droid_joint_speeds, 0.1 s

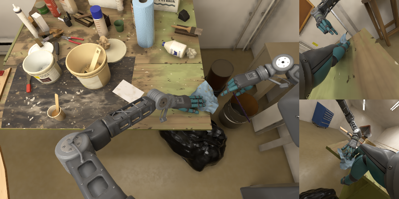R joints 48 55 -57 91 123 -68 -77, 495 -186 853, -5 35 -94, -6 94 35, 51, tips 15 1 124, 15 91 126, 6 43 74, -10 40 66. L joints 64 42 -89 99 93 -35 -45, 484 31 768, 12 -14 -98, -4 99 -15, 33, tips 56 -104 74, 27 -146 94, 4 -157 98, -18 -147 96. Torso joints 358. Base. Camera 145 215 1587, 46 -3 -89, -13 -99 -4

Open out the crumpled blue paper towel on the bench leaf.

[-0.20, -0.33, 0.19, -0.71, 0.49, -0.49, -0.77, 0.56, 0.000, 0.022, -0.001, 0.000, -0.024, 0.000, 0.000, 0.000, 0.000, 0.000, 0.000, 0.000, -0.02, 0.01, -0.01, 0.01, -0.01, 0.02, -0.01, 0.81, 0.000, 0.000, 0.000, -0.003, 0.011, 0.007, -0.007, 0.012, 0.000, 0.000, 0.000, 0.000, 0.000, 0.000, 0.000, 0.00]
